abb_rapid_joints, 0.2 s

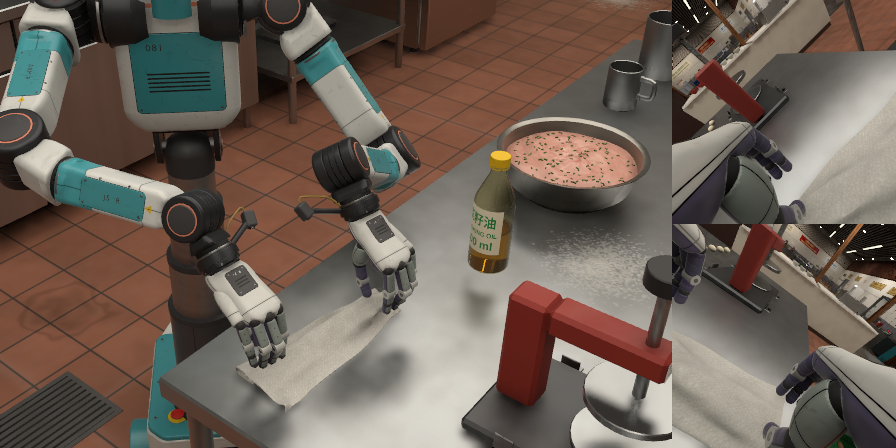R joints 76 11 -86 73 53 -48 36, 617 132 63, 4 10 -99, 80 59 10, 32, tips 15 24 122, 21 71 123, 4 71 123, -12 72 120, -28 73 108. L joints 23 35 -15 114 10 -100 53, 518 314 60, 1 1 -100, -81 -59 -1, 34, tips 15 -22 122, 21 -71 123, 4 -72 123, -13 -71 119, -28 -73 107. Torso joints 424. Camera 1591 122 914, -83 10 -55, 11 99 1
T_ROB_R: MoveAbsJ [75.7,10.6,-85.7,73.5,53.0,-47.7,35.7], vmax, fine, tool0;
T_ROB_R: g_MoveTo 32.3;
T_ROB_R: Set_thumb [15.2,23.8,122.1];
T_ROB_R: Set_index [21.0,71.2,122.8];
T_ROB_R: Set_middle [4.1,71.0,122.6];
T_ROB_R: Set_ring [-12.5,71.5,119.6];
T_ROB_R: Set_little [-27.8,73.1,107.7];
T_ROB_L: MoveAbsJ [23.2,34.6,-15.0,114.0,9.7,-99.8,53.4], vmax, fine, tool0;
T_ROB_L: g_MoveTo 34.4;
T_ROB_L: Set_thumb [15.1,-21.9,121.6];
T_ROB_L: Set_index [21.3,-71.0,123.0];
T_ROB_L: Set_middle [4.1,-71.5,123.0];
T_ROB_L: Set_ring [-12.8,-71.4,119.4];
T_ROB_L: Set_little [-27.7,-73.2,107.5];
Set_torso [424.3];

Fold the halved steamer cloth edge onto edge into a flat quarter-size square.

T_ROB_R: MoveAbsJ [76.0,9.3,-85.9,71.0,55.0,-47.3,32.8], vmax, fine, tool0;
T_ROB_R: g_MoveTo 22.8;
T_ROB_R: Set_thumb [15.2,29.5,122.1];
T_ROB_R: Set_index [21.0,67.2,122.8];
T_ROB_R: Set_middle [4.1,67.1,122.6];
T_ROB_R: Set_ring [-12.5,65.9,119.6];
T_ROB_R: Set_little [-27.8,67.8,107.6];
T_ROB_L: MoveAbsJ [23.3,34.5,-15.2,113.7,9.8,-99.4,53.1], vmax, fine, tool0;
T_ROB_L: g_MoveTo 29.1;
T_ROB_L: Set_thumb [15.1,-24.9,121.6];
T_ROB_L: Set_index [21.3,-66.0,123.0];
T_ROB_L: Set_middle [4.1,-66.5,123.0];
T_ROB_L: Set_ring [-12.8,-67.4,119.4];
T_ROB_L: Set_little [-27.7,-66.2,107.5];
